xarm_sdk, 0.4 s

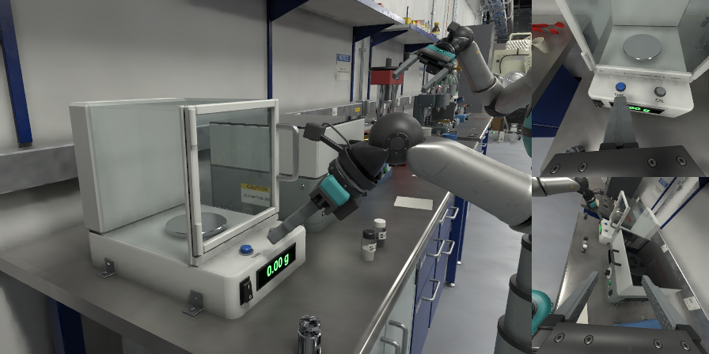R 354 -93 1242, 39 77 -51, 89 -18 41, 80. L 403 529 1009, 70 17 -69, 24 -97 0, 0. Camera 121 997 1238, 52 -82 -24, -84 -54 -1
right.set_servo_cartesian([353.6, -92.7, 1242.3, 141.0, -49.1, 110.0])
right.set_gripper_position(850)
left.set_servo_cartesian([403.0, 529.0, 1008.5, -179.8, -46.4, 13.6])
left.set_gripper_position(0)

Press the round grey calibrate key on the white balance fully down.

right.set_servo_cartesian([353.3, -92.9, 1242.4, 141.0, -49.1, 110.1])
left.set_servo_cartesian([445.8, 459.4, 1012.0, -179.7, -45.5, 12.9])
